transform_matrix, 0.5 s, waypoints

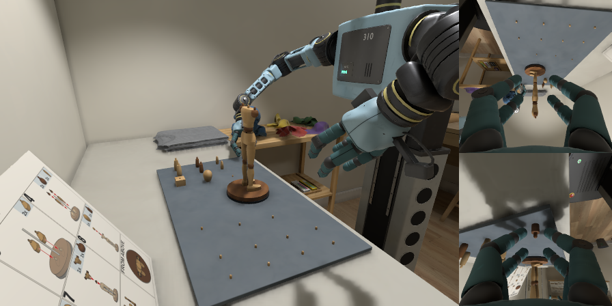R 396 -252 823, 11 58 -81, -98 19 0, 24, tips 19 -20 131, 19 20 131, -19 20 131, -19 -20 131. L 382 319 1005, 17 -65 -74, 97 24 0, 41, tips 18 28 131, 19 -29 131, -19 -28 131, -19 28 131. Base. Camera 634 685 1165, -18 -93 -34, -98 19 -2
right matrix: -0.149 -0.983 0.110 0.396 -0.794 0.185 0.579 -0.252 -0.589 -0.001 -0.808 0.823; gripper: 0.024; thumb: 0.019 -0.020 0.131; index: 0.019 0.020 0.131; middle: -0.019 0.020 0.131; ring: -0.019 -0.020 0.131
left matrix: -0.176 0.970 0.165 0.382 0.719 0.241 -0.652 0.319 -0.673 0.004 -0.740 1.005; gripper: 0.041; thumb: 0.018 0.028 0.131; index: 0.019 -0.029 0.131; middle: -0.019 -0.028 0.131; ring: -0.019 0.028 0.131
base: 0.000 0.000 0.000

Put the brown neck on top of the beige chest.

right matrix: -0.149 -0.982 0.113 0.397 -0.794 0.187 0.578 -0.250 -0.589 -0.003 -0.808 0.818; gripper: 0.025; index: 0.019 0.021 0.131; middle: -0.019 0.021 0.131
left matrix: -0.175 0.971 0.165 0.382 0.719 0.241 -0.652 0.319 -0.673 0.004 -0.740 1.005; thumb: 0.018 0.029 0.131
